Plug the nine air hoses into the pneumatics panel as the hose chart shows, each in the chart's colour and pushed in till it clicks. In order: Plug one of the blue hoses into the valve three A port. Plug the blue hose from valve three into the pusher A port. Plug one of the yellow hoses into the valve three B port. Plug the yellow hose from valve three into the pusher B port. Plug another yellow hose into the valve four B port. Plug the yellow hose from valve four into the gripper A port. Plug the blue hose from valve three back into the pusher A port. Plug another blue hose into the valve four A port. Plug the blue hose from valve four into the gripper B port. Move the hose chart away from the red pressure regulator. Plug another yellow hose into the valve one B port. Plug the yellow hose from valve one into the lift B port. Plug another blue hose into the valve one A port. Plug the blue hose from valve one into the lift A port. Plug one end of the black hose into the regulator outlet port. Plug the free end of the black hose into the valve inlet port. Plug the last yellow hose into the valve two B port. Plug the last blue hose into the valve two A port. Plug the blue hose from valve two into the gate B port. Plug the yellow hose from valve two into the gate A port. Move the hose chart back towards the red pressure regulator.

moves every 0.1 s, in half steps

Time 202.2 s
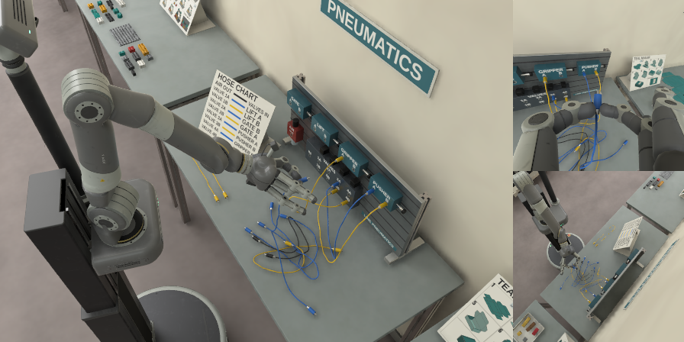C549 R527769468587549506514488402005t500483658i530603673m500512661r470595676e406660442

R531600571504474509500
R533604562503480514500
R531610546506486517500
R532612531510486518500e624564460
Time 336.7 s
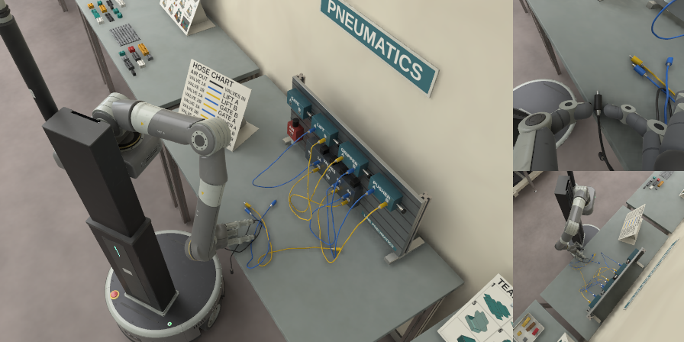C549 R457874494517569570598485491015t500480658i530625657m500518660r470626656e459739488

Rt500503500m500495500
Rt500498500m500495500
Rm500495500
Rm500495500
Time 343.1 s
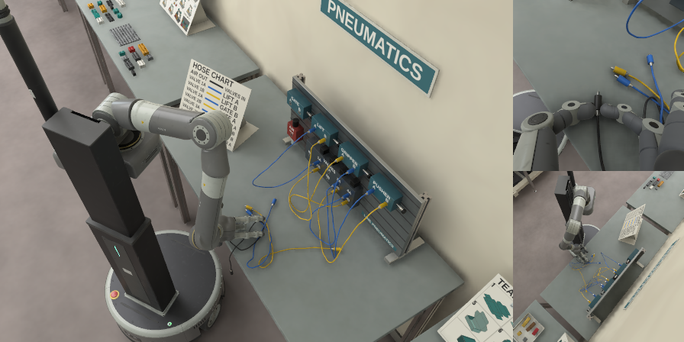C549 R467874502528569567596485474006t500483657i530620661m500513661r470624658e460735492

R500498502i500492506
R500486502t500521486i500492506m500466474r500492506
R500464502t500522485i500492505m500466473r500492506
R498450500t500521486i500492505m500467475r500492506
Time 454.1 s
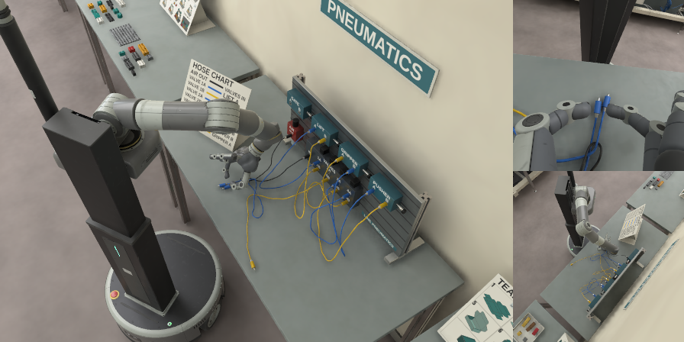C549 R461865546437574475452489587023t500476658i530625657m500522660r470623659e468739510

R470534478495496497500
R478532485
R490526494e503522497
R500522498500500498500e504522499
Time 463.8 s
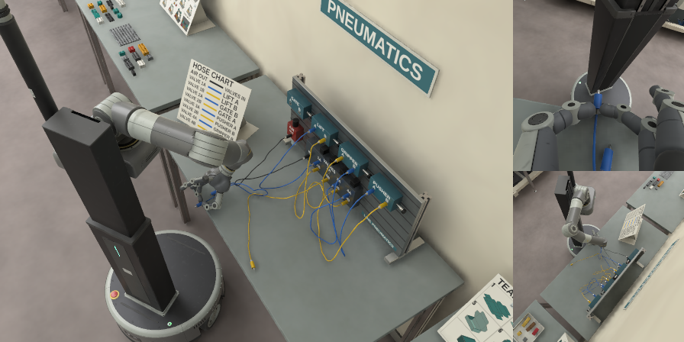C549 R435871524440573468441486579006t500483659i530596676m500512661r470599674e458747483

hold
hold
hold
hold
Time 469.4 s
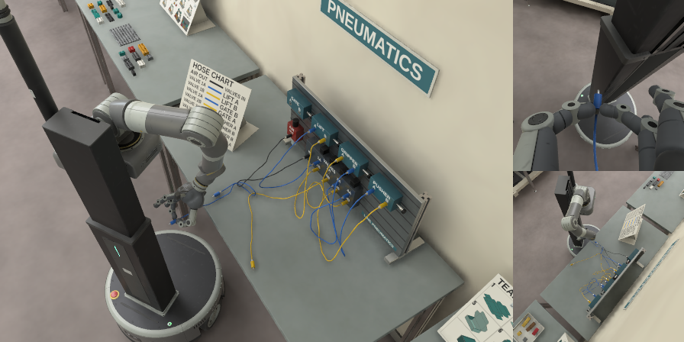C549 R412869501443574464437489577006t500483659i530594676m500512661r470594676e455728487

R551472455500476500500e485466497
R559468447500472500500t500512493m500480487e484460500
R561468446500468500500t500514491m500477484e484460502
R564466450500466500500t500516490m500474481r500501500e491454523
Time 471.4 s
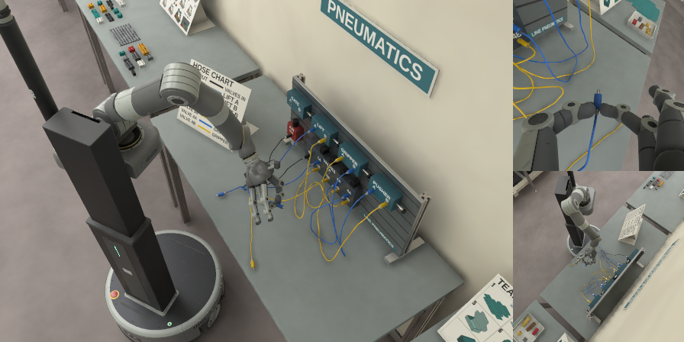C549 R512832493549569447451472417005t500483659i530594676m500512661r470595676e443697498

R551530550486438503500e518534479
R542540556484436504500e521544475
R536544557484438502500e524546478
R534542558485442499500e524548482
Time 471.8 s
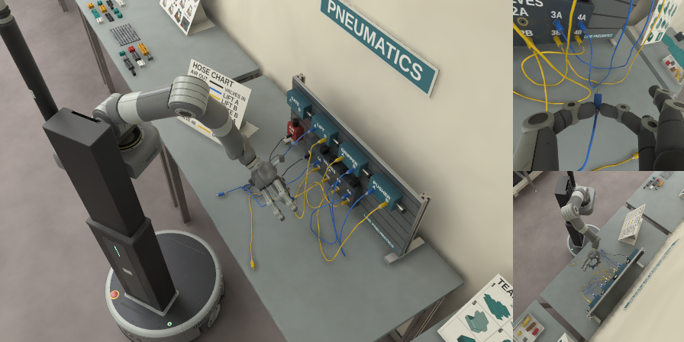C549 R522840506568565466494459409005t500483659i530594676m500512661r470595676e448705494

R537538559486444501500e519540485
R541530558488450503500e515530494
R544520557492456502500e513520503
R546516557495462503500e514514509
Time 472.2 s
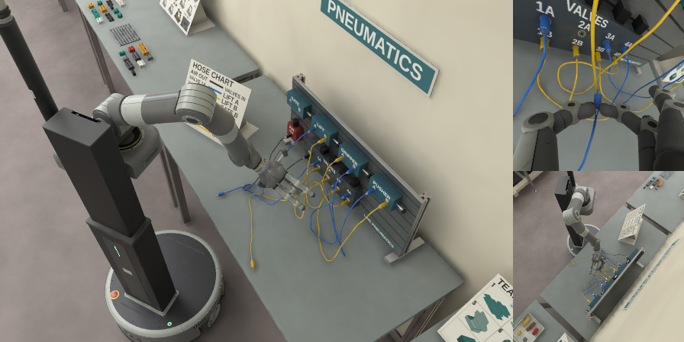C549 R533845519576564487527451417005t500483659i530594676m500512661r470595676e452712494

R547512552495466505500
R549504544497476505500
R549498534500488502500
R546494530
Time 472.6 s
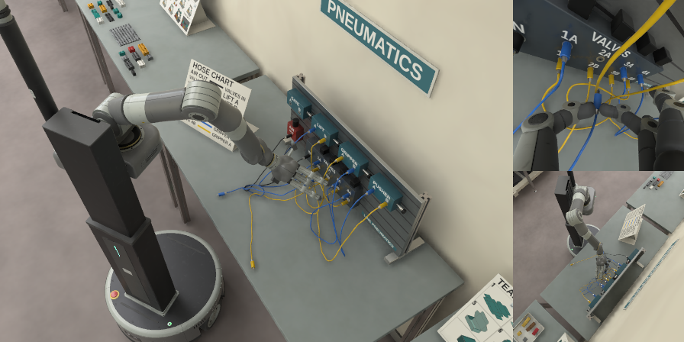C549 R544846528576565497540450423005t500483659i530594676m500512661r470595676e455714499

R545492524
R538492520500500500500
R528494514t500521487i500498501m500469477r500498501
R516496506t500517489m500473482r500497501
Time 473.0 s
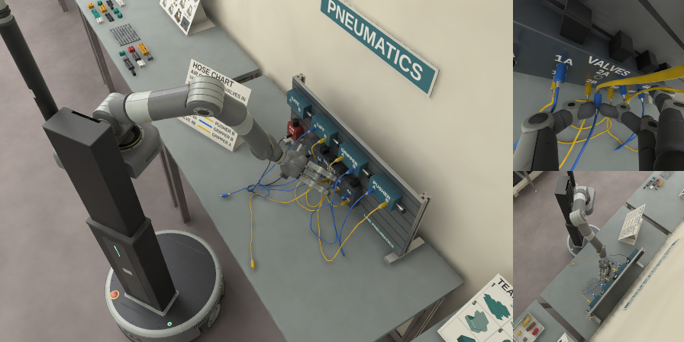C549 R552845532575566497540450423005t500483659i530594676m500512661r470594677e458714505

Rt500514491i500495502m500478486r500495502
R502498500t500512493i500498501m500480488r500497501
Ri500500501r500500499
Ri500502499r500502499
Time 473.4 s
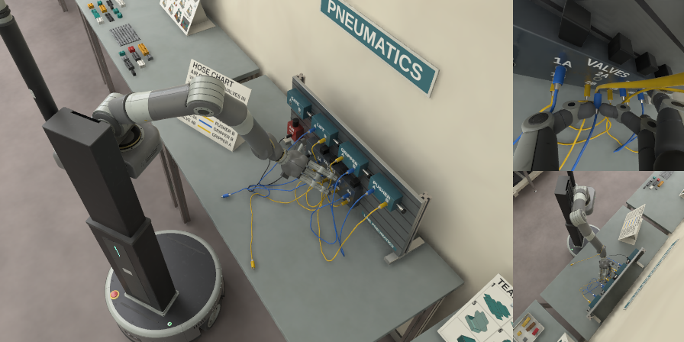C549 R552844532575565497540450423005t500483659i530592678m500511662r470591677e458714505

hold
hold
hold
R501496494500506502500
R500492484502512501500
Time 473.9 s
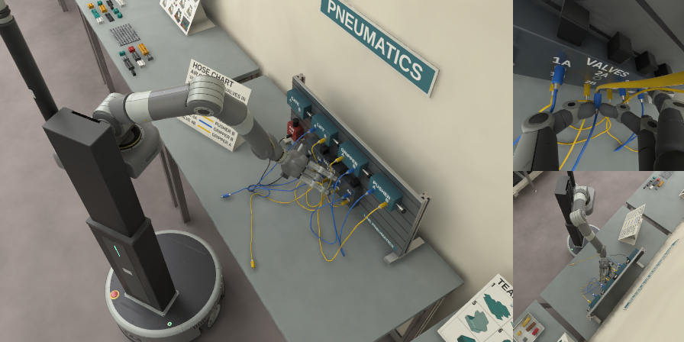C549 R552844532575566496539450422005t500483659i530593677m500511662r470593677e458714506

R500488475504518501500t500514491i500502500m500479486r500501500e495490505
R500486467505524503500t500514492i500501500m500479487e496488509
R502484465505526503500t500515491i500501500m500477485e495484515
R503486470504522501500t500517489m500474482e498486517
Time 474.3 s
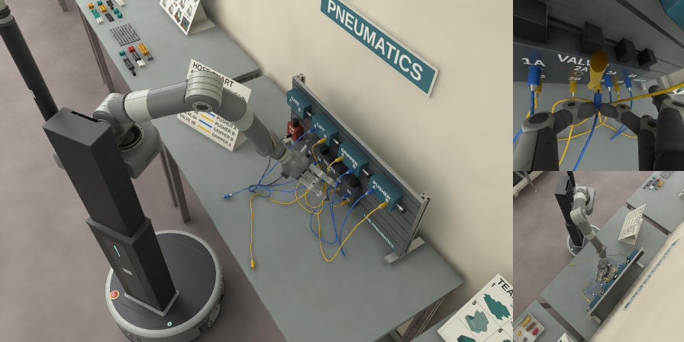C549 R552841525573567486526454415005t500483660i530594677m500512662r470594677e457711508

R507494488t500519487m500471479e501494514
R512498505500500500500t500521486m500468476e504502507
R507504523498488500500m500469477
R501508531496480499500t500518488i500495502m500473481r500495502
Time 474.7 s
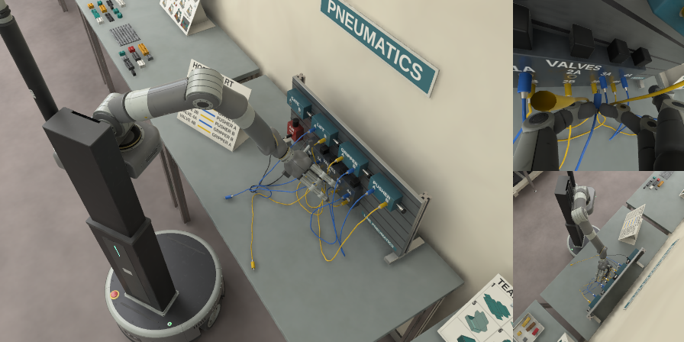C549 R554840524572567485524455414005t500483660i530594677m500511662r470594677e457711509

R493512530493478497500t500515491m500478486
R489512529495478497500t500516489i500498501m500475483r500498501
R490510525498482499500t500518488i500501499m500472480r500501499
R490506519498486499500t500520486i500503499m500469477r500503499
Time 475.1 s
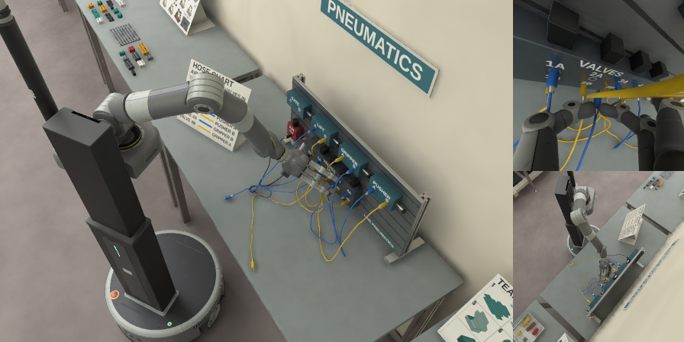C549 R552843532575566495538451421005t500483660i530591678m500511662r470591678e458713506

R495504512i500502499m500470478r500502499
R499502504500496500500t500517489i500498501m500474482r500498501
Rt500514492m500479487
R500500498t500513492i500499500m500480488r500499500
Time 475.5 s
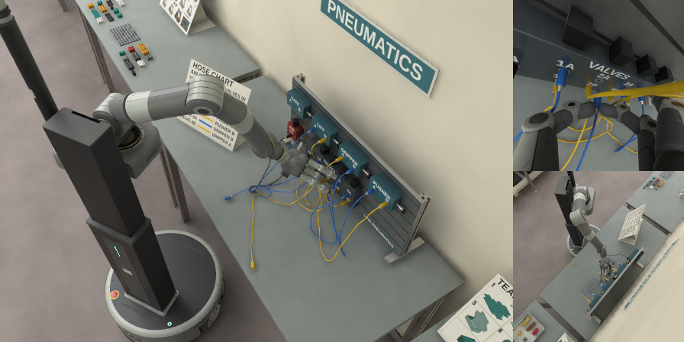C549 R552844533575566497541450423005t500483660i530592678m500511662r470591678e458714505

Ri500501499r500502499
hold
R500500502
R507500504500502498500i500502499r500502499
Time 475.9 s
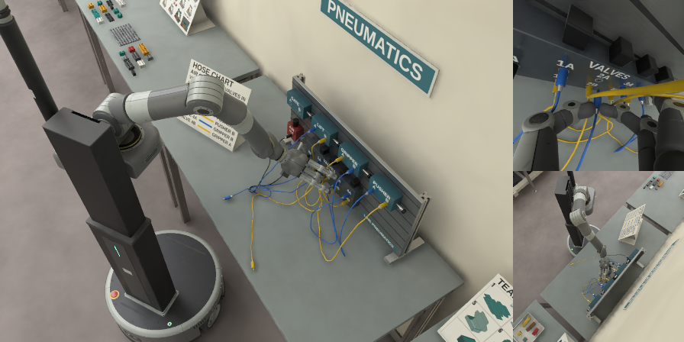C549 R552844533575566497541450423005t500483660i530592677m500511662r470593677e458714505

R516500508
R519500512t500514491m500478486
R519500512t500516489m500475483
R517498510501502498500t500519487i500501500m500472480
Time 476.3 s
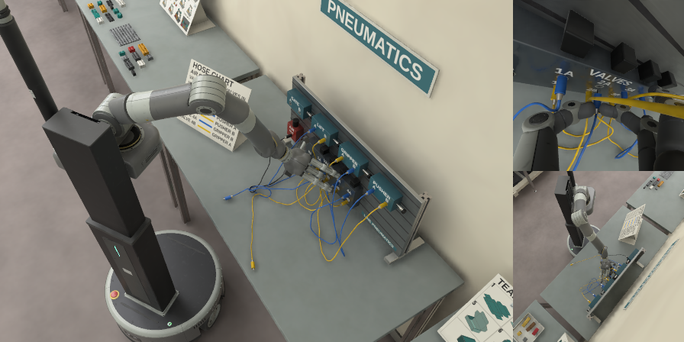C549 R555844535576565497540450423005t500483660i530594676m500511662r470594676e459715508

R516496506t500521486m500470477
R511496504506496490500t500523484m500467474
R509496502510488481500t500524482m500464471
R506496501514484474500
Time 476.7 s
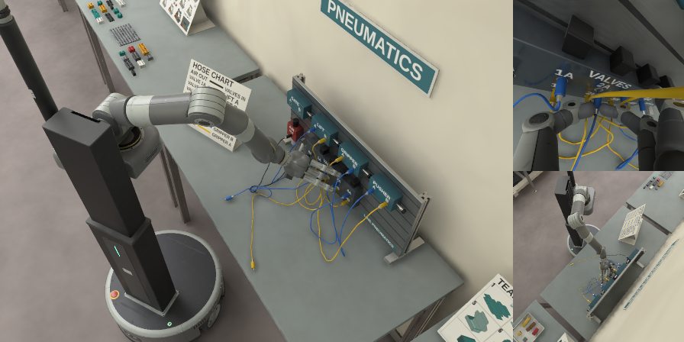C549 R556844535582558505540449424005t500483660i530595676m500511662r470594676e459720500

R506496501518482471500e479576394
R506496501517482469500t500525482
R506494499517480469500e482570434
R506496501517480469500e492554465
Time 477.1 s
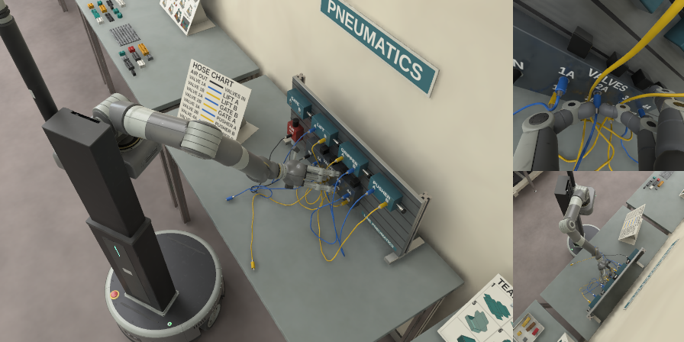C549 R556844535590537523540450424005t500483660i530595676m500511662r470594676e454735482

R507498503515480470500e500552482
R510498506511486479500e505540495
R510498508507492488500e507522504
R513494511504496493500
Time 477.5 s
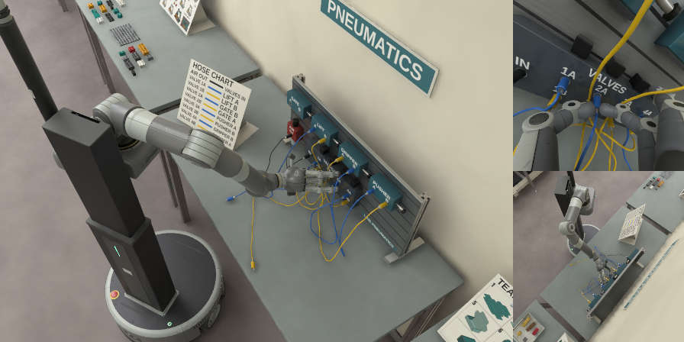C549 R557844535591524533541450424005t500483660i530595676m500511662r470594676e455743479

R516494515
R520494514
R520494516
R520494516
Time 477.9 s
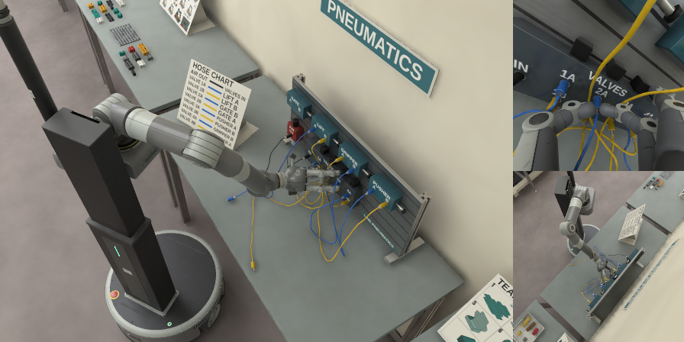C549 R558843536591523533541450423005t500483660i530595676m500512662r470594676e455743480

hold
hold
hold
R510498508t500521485i500503499m500468475r500503499
R508498506t500508493i500514493m500485487r500514493
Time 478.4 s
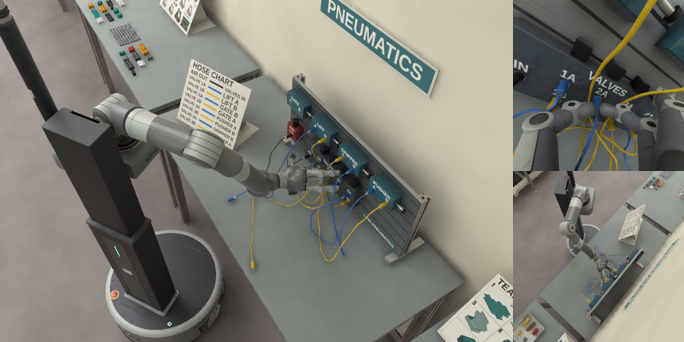C549 R558843536591523533541450423005t500483660i530595676m500511662r470595676e455743480

R503496503t500493498i500517491m500507496r500519489
R494494499t500487500i500521487m500516498r500521487
R472484496t500485501i500516489m500519500r500518487e497472503
R452474489t500486501i500513490m500514502r500512491e496450511
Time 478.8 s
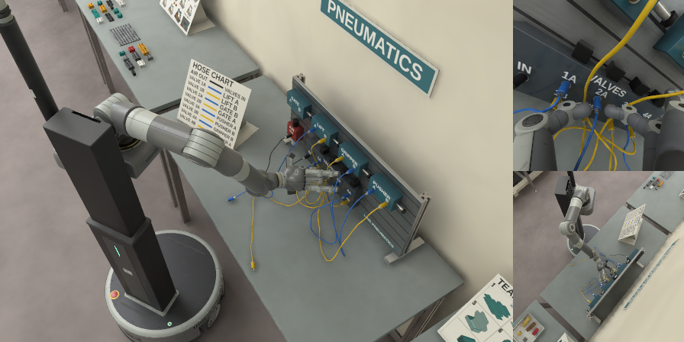C549 R555842536591523534541450423026t500474659i530617664m500523659r470617663e455741480

R431472477496504507500t500490499i500508493m500505501r500508494e489424515
R413470463493508514500i500504496e483400523
R405468445494514520500t500501499m500499500e471388523
R402468435498520525500t500504500i500502498e456390515
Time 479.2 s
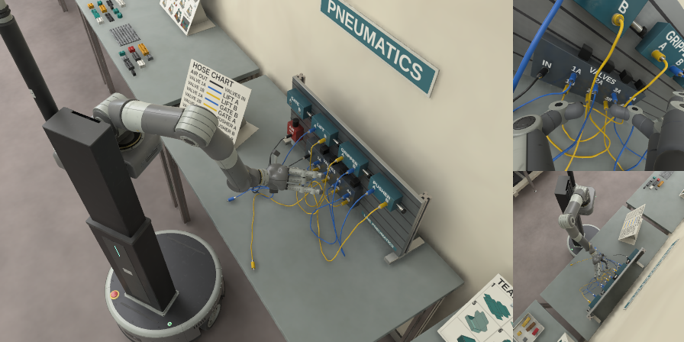C549 R538835528591532527541451423040t500465657i530622660m500528660r470624658e451720484

R400466427503526530500i500505496
R404462424508532533500t500505501i500504496m500497500
R409462429514544532500t500505500i500503497m500495500e443388553
R417462435518554531500t500504500m500495500e456392591
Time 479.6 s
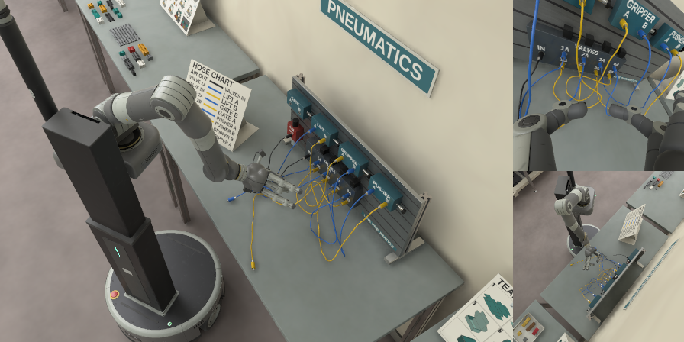C549 R516828511585552508529465411032t500471658i530624657m500526660r470623658e437697489

R430464449518558524500t500504500m500496500e456410584
R442470454519556518500e455434562
R457480465515542513500t500498500m500499500e465456541
R475486479508526508500t500502498i500497502m500493497r500500499
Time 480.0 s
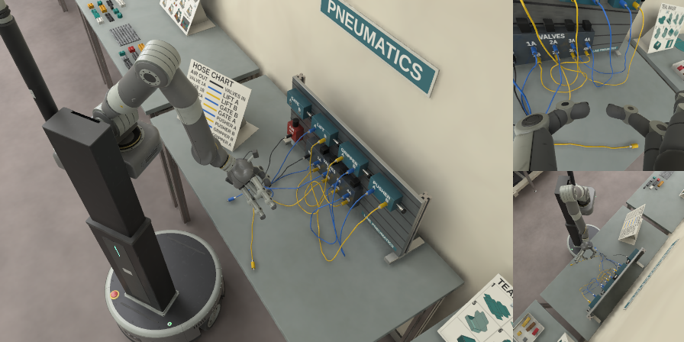C549 R503821501576564485497481402025t500474658i530625657m500522660r470623659e428682502

R489494490503514505500t500501500i500500501m500499500r500502498
Rt500504499i500499501m500495498r500501499
Rt500502501i500502499m500503502r500505496
Rm500503501
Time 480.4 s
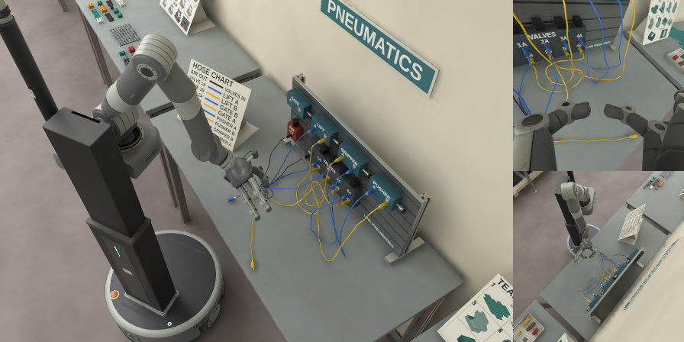C549 R502821500573566482491482402019t500476657i530624657m500519659r470622660e427680504

Rr500503497
hold
R498500500500502500500
R492498502500510502500
